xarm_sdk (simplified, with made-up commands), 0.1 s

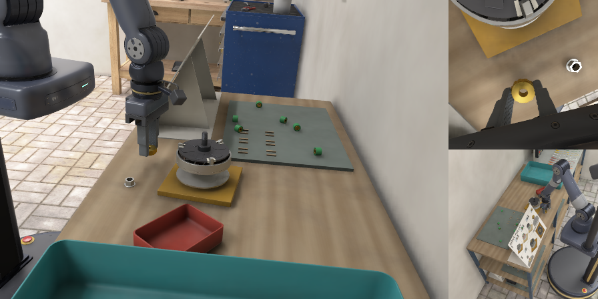R 432 -63 48, 0 0 -100, -2 -100 0, 33. Base. Camera 796 -797 445, -22 87 -44, 96 28 7
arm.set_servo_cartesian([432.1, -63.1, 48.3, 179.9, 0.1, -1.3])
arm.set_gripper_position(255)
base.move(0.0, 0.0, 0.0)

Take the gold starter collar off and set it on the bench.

arm.set_servo_cartesian([424.0, -62.4, 19.8, 179.9, 0.2, -1.3])
arm.set_gripper_position(1)
